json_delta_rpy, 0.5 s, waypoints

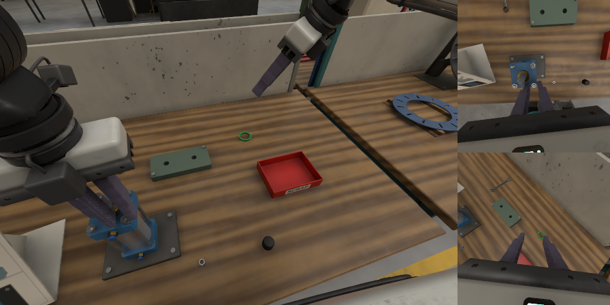R 566 -193 261, 35 35 -87, 71 -71 0, 50. L 313 131 202, 0 0 -100, 18 -98 0, 21. Base. Camera 147 -16 499, 66 -14 -74, -20 -98 0

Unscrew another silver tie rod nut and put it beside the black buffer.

{"right": {"position": {"x": -0.3, "y": 0.0, "z": -0.4}}, "left": {"position": {"x": -0.1, "y": -0.4, "z": -0.2}, "rotation": {"roll": -0.1, "pitch": 0.0, "yaw": -62.3}}, "base": {"forward": 0.1, "left": 0.0, "turn_left": 0.0}}
